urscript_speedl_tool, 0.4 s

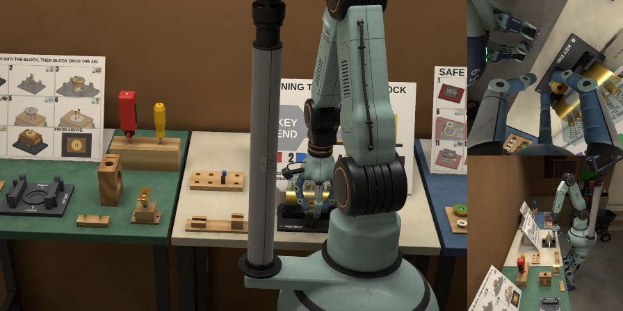R 211 1084 1509, -1 100 -10, 5 10 99, 33, tips 0 -25 147, 23 8 147, -21 13 147. Base. Camera 1163, 0 53 85, 100 -1 0

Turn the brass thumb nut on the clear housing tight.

speedl(in_tool([0.004, 0.024, -0.002, 0.00, 0.00, 0.00]), a=5)
rq_move(193)
set_thumb([0.000, 0.000, 0.000])
set_index([0.000, 0.008, -0.001])
set_middle([0.000, 0.000, 0.000])
set_base([0.000, 0.000, 0.000])
